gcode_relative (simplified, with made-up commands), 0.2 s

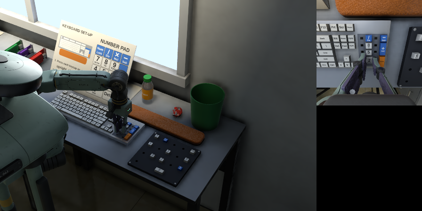R 622 49 848, 0 0 -100, 17 -98 0, 15. Base. Camera -333 -977 2169, 57 50 -65, 66 -75 1

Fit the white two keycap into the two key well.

G91 G1 X0.9 Y0.3 Z-2.1 A0.0 B0.0 C0.0 S12.1
